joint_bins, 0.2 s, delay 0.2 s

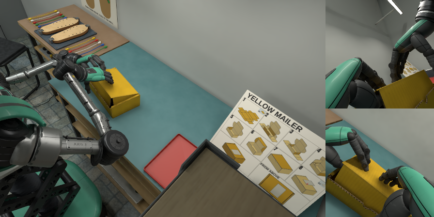R joints 56 27 -65 127 16 -103 75, 433 -5 125, 15 5 -99, 99 -5 14, 88, tips 15 -5 124, 21 98 126, 4 99 125, -12 100 122, -28 99 105. L joints 16 23 -12 94 120 -56 -68, 489 55 123, 14 -89 -44, -39 36 -85, 6, tips 17 -29 124, 20 -50 125, 4 -50 127, -12 -51 120, -27 -49 109. Torso joints 272. Base. Camera 73 -651 826, 52 38 -76, 68 -73 10

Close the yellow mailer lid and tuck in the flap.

128 128 128 128 128 128 128 233 128 128 128 128 128 128 128 128 128 128 128 128 128 128 128 129 133 136 123 134 118 128 32 128 130 128 128 127 128 129 126 128 128 126 128 128 126 128 128 128 128 128
